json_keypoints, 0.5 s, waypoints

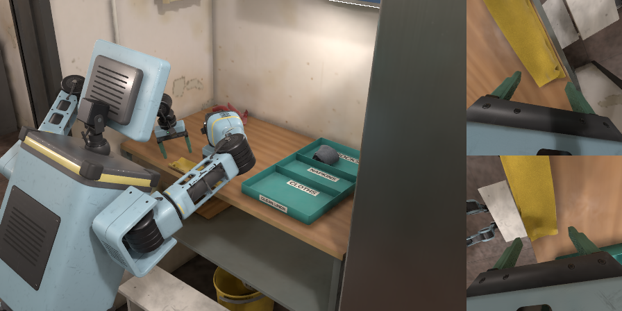R 591 -29 59, 9 6 -99, 100 0 9, 92. L 588 186 63, 19 -12 -97, -70 68 -22, 89. Base. Camera -555 -1113 969, 66 58 -47, 66 -75 0
{"right": {"points": [580.5, -37.0, 178.5, 535.0, -29.2, 54.3, 646.9, -29.7, 64.1]}, "left": {"points": [565.0, 200.4, 179.6, 550.3, 223.3, 50.7, 626.2, 149.1, 74.8]}, "base": [0.0, 0.0, 0.000]}

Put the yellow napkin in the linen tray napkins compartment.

{"right": {"points": [567.7, -33.2, 174.9, 530.8, -26.6, 47.2, 644.5, -27.0, 66.3]}, "left": {"points": [562.9, 194.4, 175.6, 536.5, 207.1, 45.0, 642.8, 162.0, 73.2]}, "base": [0.0, -0.1, 0.000]}
